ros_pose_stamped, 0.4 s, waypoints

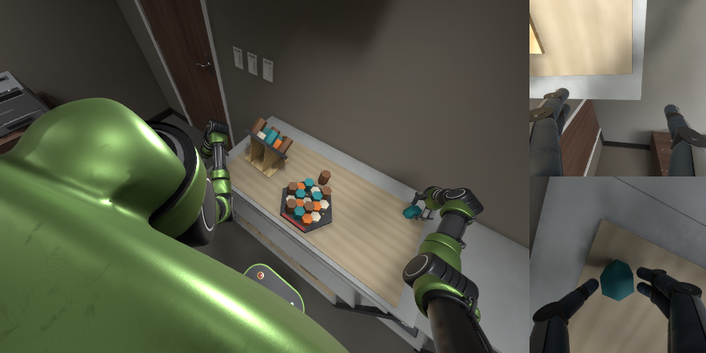R 773 -302 73, 5 -10 -99, -87 -49 0, 52, tips 0 -35 146, 12 34 147, -12 34 147. L 389 621 87, 15 19 -97, -98 18 -11, 126, tips 0 75 145, 12 -74 147, -12 -74 147. Base. Camera 90 45 849, 42 34 -84, 62 -78 0
right_pose: {position: {x: 0.7728, y: -0.3015, z: 0.0731}, orientation: {x: 0.862, y: -0.504, z: 0.048, w: 0.028}}
right_gripper: {position: 0.0523}
right_thumb: {thumb_x: 0.0000, thumb_y: -0.0354, thumb_z: 0.1459}
right_index: {index_x: 0.0115, index_y: 0.0340, index_z: 0.1468}
right_middle: {middle_x: -0.0115, middle_y: 0.0340, middle_z: 0.1466}
left_pose: {position: {x: 0.3890, y: 0.6214, z: 0.0874}, orientation: {x: -0.640, y: 0.759, z: 0.024, w: 0.117}}
left_gripper: {position: 0.1261}
left_thumb: {thumb_x: 0.0000, thumb_y: 0.0752, thumb_z: 0.1454}
left_index: {index_x: 0.0115, index_y: -0.0741, index_z: 0.1465}
left_middle: {middle_x: -0.0115, middle_y: -0.0741, middle_z: 0.1465}
base: {forward: 0.0000, left: 0.0000, turn_left: 0.000}

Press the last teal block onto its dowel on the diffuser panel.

right_pose: {position: {x: 0.7727, y: -0.3010, z: 0.0720}, orientation: {x: 0.862, y: -0.504, z: 0.048, w: 0.028}}
right_gripper: {position: 0.0265}
right_thumb: {thumb_x: 0.0000, thumb_y: -0.0265, thumb_z: 0.1459}
right_index: {index_x: 0.0115, index_y: 0.0261, index_z: 0.1468}
right_middle: {middle_x: -0.0115, middle_y: 0.0261, middle_z: 0.1466}
left_pose: {position: {x: 0.3891, y: 0.6214, z: 0.0874}, orientation: {x: -0.640, y: 0.759, z: 0.025, w: 0.117}}
base: {forward: 0.0000, left: -0.0001, turn_left: 0.000}
